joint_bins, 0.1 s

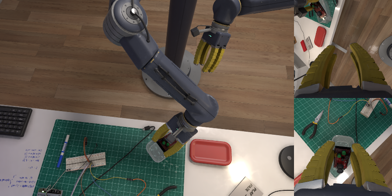R joints 83 23 -118 66 -148 95 94, 746 -348 103, 21 -59 -78, -92 -38 4, 48. L joints 86 11 -112 120 60 -77 -120, 497 -104 176, 45 -36 -82, -89 -14 -43, 41. Camera 860 -420 882, -38 8 -92, 26 97 -2

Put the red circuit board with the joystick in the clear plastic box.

126 127 128 125 128 126 128 93 128 128 128 128 128 128 128 93
